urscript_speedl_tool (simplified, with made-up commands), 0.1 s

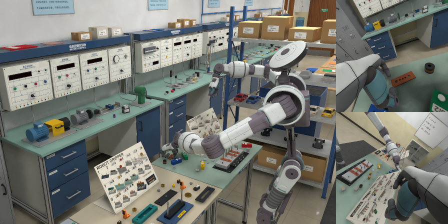R 388 785 2557, 0 100 0, -55 0 -84, 22, tips 24 29 133, 25 88 135, 9 54 92. L 7 1160 2174, 8 98 19, 93 0 -38, 23, tips 24 -28 133, 25 -89 135, 9 -54 93. Base. Camera 1169, 0 34 94, 100 0 0

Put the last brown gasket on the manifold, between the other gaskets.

right: speedl(in_tool([0.000, 0.000, 0.000, 0.00, 0.00, 0.00]), a=5)
right: rq_move(208)
right: set_thumb([0.000, 0.000, 0.000])
right: set_index([0.000, 0.000, 0.000])
right: set_middle([0.000, 0.000, 0.000])
left: speedl(in_tool([-0.002, -0.005, 0.019, 0.00, 0.00, 0.00]), a=5)
left: rq_move(206)
left: set_thumb([0.000, 0.000, 0.000])
left: set_index([0.000, 0.000, 0.000])
left: set_middle([0.000, 0.000, 0.000])
set_base([0.000, 0.000, 0.00])
